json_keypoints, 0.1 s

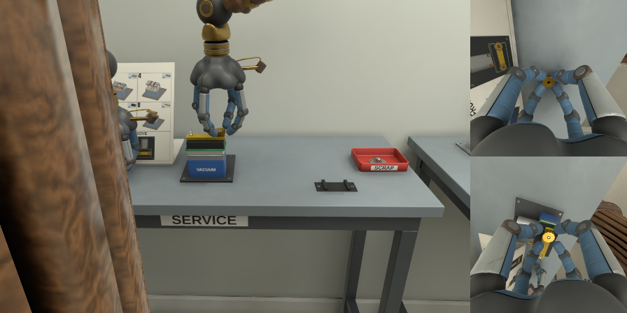R 636 -253 140, 0 0 -100, -81 58 0, 38, tips 0 -29 179, 29 -1 178, 0 29 179, -29 0 179. L 668 28 19, 0 0 -100, -73 -68 0, 22, tips 0 21 177, 21 1 177, 0 -21 177, -21 0 178. Base. Camera -231 -221 465, 90 -7 -43, -9 -100 -2
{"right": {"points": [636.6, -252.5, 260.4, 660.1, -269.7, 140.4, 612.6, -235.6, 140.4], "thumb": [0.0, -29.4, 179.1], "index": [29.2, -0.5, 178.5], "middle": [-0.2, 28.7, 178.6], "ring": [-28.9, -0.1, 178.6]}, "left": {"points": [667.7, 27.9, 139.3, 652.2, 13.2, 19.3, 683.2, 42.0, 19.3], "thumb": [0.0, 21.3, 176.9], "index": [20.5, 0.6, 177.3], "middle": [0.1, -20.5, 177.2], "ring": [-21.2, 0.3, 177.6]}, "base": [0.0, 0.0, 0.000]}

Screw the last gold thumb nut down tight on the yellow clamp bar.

{"right": {"points": [636.7, -252.6, 259.2, 662.7, -258.4, 139.1, 610.0, -247.1, 139.2], "thumb": [0.0, -25.4, 178.6], "index": [25.7, 0.5, 178.5], "middle": [-0.2, 26.2, 178.6], "ring": [-25.9, -0.1, 178.7]}, "left": {"points": [667.9, 28.1, 139.5, 657.9, 18.6, 19.5, 677.8, 37.0, 19.5], "thumb": [0.0, 11.3, 171.4], "index": [4.5, 0.2, 168.3], "middle": [-0.1, -5.0, 168.7], "ring": [-3.1, -0.1, 167.5]}}
